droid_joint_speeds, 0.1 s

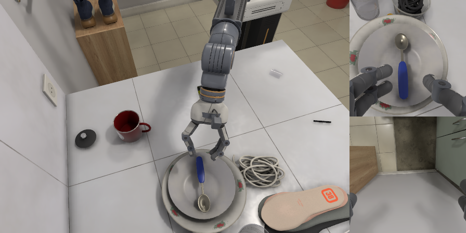R joints -20 106 261 0 -106 -70, 668 46 257, 0 0 -100, 0 100 0, 126, tips 0 -75 146, 12 74 147, -12 74 147. L joints 57 92 234 -2 -58 107, 482 828 141, 29 48 -83, 94 -32 14, 38, tips 0 28 146, 12 -27 146, -12 -27 146. Torso joints 607. Camera 599 1068 696, -12 -56 -82, -96 29 -6

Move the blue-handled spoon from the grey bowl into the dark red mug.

[0.00, 0.00, -0.001, 0.00, 0.00, 0.00, 0.00, 0.000, 0.000, 0.000, 0.000, 0.000, 0.000, 0.000, 0.000, 0.000, -0.03, -0.26, 0.046, -0.02, 0.26, 0.04, 0.69, 0.000, 0.000, 0.000, 0.000, 0.000, 0.000, 0.000, 0.000, 0.000, 0.000]
